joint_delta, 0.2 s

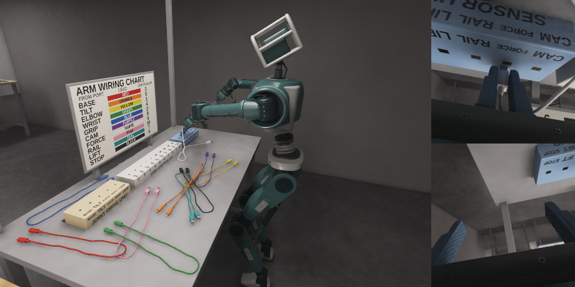R joints 50 84 -47 129 60 -66 48, 461 -345 207, 64 0 -77, 0 100 0, 110. L joints 80 -3 -99 70 44 -70 82, 580 -89 78, 62 -3 -78, 5 100 1, 15. Torso joints 406. Base. Camera -37 1204 598, 27 -88 -39, -95 -31 3

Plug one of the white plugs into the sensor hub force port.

R500499500499500500499500 L495496504489512500494485 B500500500
